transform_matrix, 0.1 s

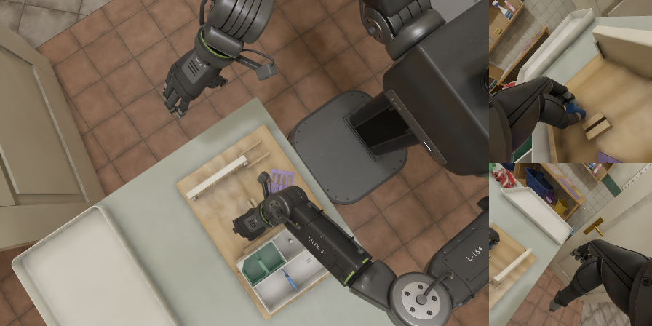R 479 -281 356, 0 0 -100, 100 0 0, 81, tips 13 -10 103, 18 89 104, 3 90 105, -11 90 102, -24 88 86. L 547 -38 44, 0 0 -100, -100 1 0, 12, tips 13 -27 104, 20 -51 105, 5 -52 105, -8 -34 53, -18 -32 48. Base. Camera 517 -92 963, -6 -7 -100, -82 57 0
right matrix: 0.000 1.000 -0.002 0.479 1.000 0.000 0.002 -0.281 0.002 -0.002 -1.000 0.356; gripper: 0.081; thumb: 0.013 -0.010 0.103; index: 0.018 0.089 0.104; middle: 0.003 0.090 0.105; ring: -0.011 0.090 0.102; little: -0.024 0.088 0.086
left matrix: -0.011 -1.000 -0.003 0.547 -1.000 0.011 -0.004 -0.038 0.004 0.003 -1.000 0.044; gripper: 0.012; thumb: 0.013 -0.027 0.104; index: 0.020 -0.051 0.105; middle: 0.005 -0.052 0.105; ring: -0.008 -0.034 0.053; little: -0.018 -0.032 0.048
base: 0.000 0.000 0.000

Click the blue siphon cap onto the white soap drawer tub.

right matrix: 0.000 1.000 -0.001 0.479 1.000 0.000 0.001 -0.281 0.001 -0.001 -1.000 0.356
left gripper: 0.000; thumb: 0.014 -0.035 0.102; index: 0.019 -0.046 0.104; middle: 0.005 -0.048 0.103; ring: -0.008 -0.034 0.051; little: -0.017 -0.033 0.046
